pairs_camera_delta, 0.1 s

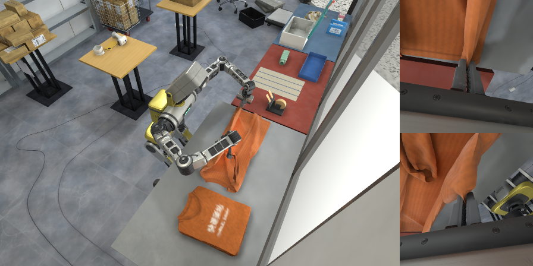R 122 84 1473, -27 29 92, -93 15 -32, 4. L 310 -202 1827, -12 55 82, -87 -46 18, 4. Base. Camera 1391, 1 -60 -80

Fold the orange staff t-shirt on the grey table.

R: position x=+12 y=+8 z=+3 rotation rx=-2.1 ry=+3.9 rz=+5.8 grip=-4 | L: position x=+3 y=+3 z=+2 rotation rx=+0.5 ry=-0.7 rz=+0.5 grip=-1 | base forward=+0 left=+0 turn_left=+0.0
